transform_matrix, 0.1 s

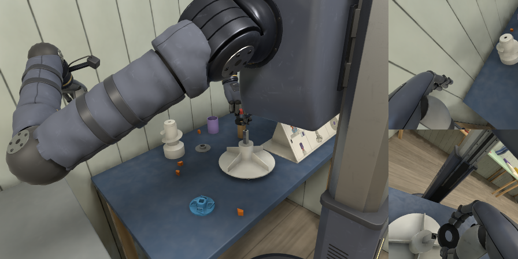R 314 -121 209, 0 1 -100, -92 38 1, 45, tips 15 15 124, 23 75 125, 6 75 125, -10 41 59, -21 40 54. L 559 332 323, 0 0 -100, -87 50 0, 96, tips 15 12 123, 21 -106 124, 4 -106 125, -13 -107 122, -28 -104 102. Base. Camera -217 512 587, 71 -55 -44, -65 -75 -11
right matrix: -0.384 -0.923 -0.005 0.314 -0.923 0.384 0.013 -0.121 -0.010 0.010 -1.000 0.209; gripper: 0.045; thumb: 0.015 0.015 0.124; index: 0.023 0.075 0.125; middle: 0.006 0.075 0.125; ring: -0.010 0.041 0.059; little: -0.021 0.040 0.054
left matrix: -0.497 -0.868 -0.002 0.559 -0.868 0.497 0.000 0.332 0.001 0.002 -1.000 0.323; gripper: 0.096; thumb: 0.015 0.012 0.123; index: 0.021 -0.106 0.124; middle: 0.004 -0.106 0.125; ring: -0.013 -0.107 0.122; little: -0.028 -0.104 0.102
base: 0.000 0.000 0.000

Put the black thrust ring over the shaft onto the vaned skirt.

right matrix: -0.356 -0.935 -0.015 0.309 -0.935 0.356 0.011 -0.136 -0.005 0.017 -1.000 0.188; gripper: 0.030; thumb: 0.016 0.021 0.124; index: 0.024 0.073 0.125; middle: 0.006 0.072 0.125
left matrix: -0.497 -0.868 -0.003 0.560 -0.868 0.497 0.000 0.332 0.001 0.002 -1.000 0.322
